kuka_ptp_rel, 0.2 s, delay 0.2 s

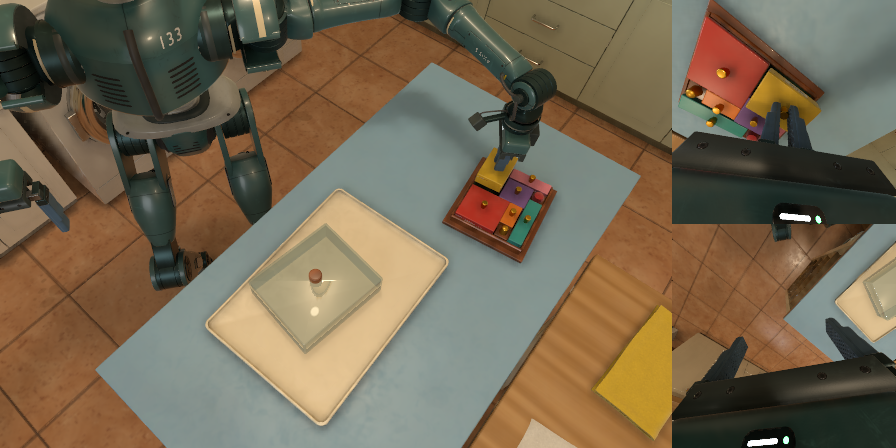R joints 107 42 -73 99 -72 115 -117, 420 -190 1129, 0 0 -100, 0 100 0, 110. L joints 73 94 -81 73 -87 83 -135, 317 668 887, 0 0 -100, -92 40 0, 12. Torso joints 353. Base. Camera 876 150 1737, -50 14 -86, 25 97 1

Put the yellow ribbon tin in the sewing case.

L: PTP_REL {A1 -0.44, A2 -0.40, A3 -0.40, A4 -0.47, A5 0.25, A6 -0.80, A7 -0.13}
L: GRIP(0.3)
